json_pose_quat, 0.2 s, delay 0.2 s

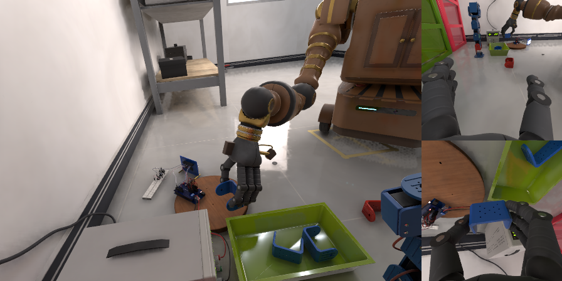R 762 -270 133, 43 -7 -90, 41 90 13, 61, tips 0 -43 145, 23 32 146, 0 36 147, -23 36 146. L 367 329 137, 71 -70 -7, -70 -71 -10, 126, tips 0 76 145, 23 -74 147, 0 -74 147, -23 -74 147. Camera 1078 -46 493, -66 -59 -46, -62 78 -10
{"right": {"position": [0.762, -0.270, 0.133], "rotation": [0.223, 0.219, 0.950, 0.016], "gripper": 0.061, "thumb": [0.000, -0.043, 0.145], "index": [0.023, 0.032, 0.146], "middle": [0.000, 0.036, 0.147], "ring": [-0.023, 0.036, 0.146]}, "left": {"position": [0.367, 0.329, 0.137], "rotation": [0.225, 0.663, -0.310, 0.643], "gripper": 0.126, "thumb": [0.000, 0.076, 0.145], "index": [0.023, -0.074, 0.147], "middle": [0.000, -0.074, 0.147], "ring": [-0.023, -0.074, 0.147]}}

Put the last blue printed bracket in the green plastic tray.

{"right": {"position": [0.797, -0.185, 0.108], "rotation": [0.225, 0.200, 0.953, 0.020], "gripper": 0.046, "thumb": [0.000, -0.017, 0.141], "index": [0.023, 0.019, 0.143], "middle": [0.000, 0.021, 0.145], "ring": [-0.023, 0.022, 0.144]}, "left": {"position": [0.367, 0.328, 0.137]}}
